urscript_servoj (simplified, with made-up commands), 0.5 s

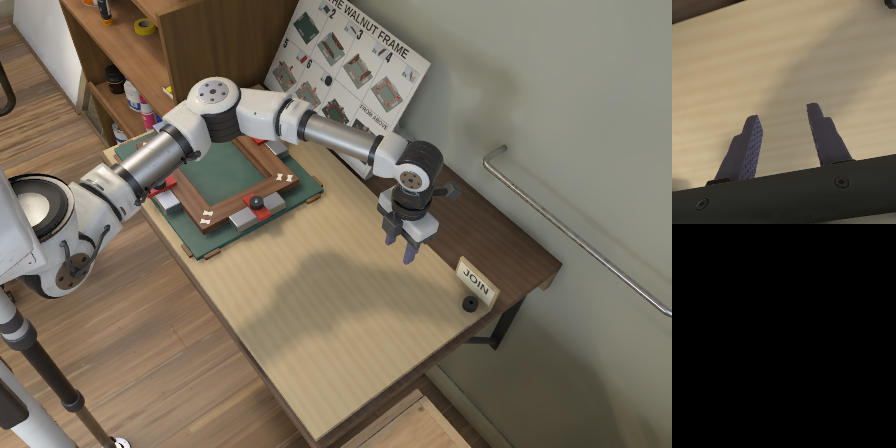R joints -22 98 90 83 82 91 118, 785 -198 108, -1 1 -100, 1 -100 -1, 43. Torso joints 685. Base. Camera 260 -658 1028, 39 49 -78, 82 -58 5
servoj([-0.3833, 1.7027, 1.5749, 1.4567, 1.4374, 1.5895, 2.0570])
rq_move(155)
set_torso([0.685])
set_base([0.000, 0.000, 0.0000])

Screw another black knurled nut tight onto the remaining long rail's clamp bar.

servoj([0.0860, 1.6510, 1.6326, 0.7829, 1.4710, 1.5852, 2.1053])
set_base([0.000, 0.000, 0.0001])
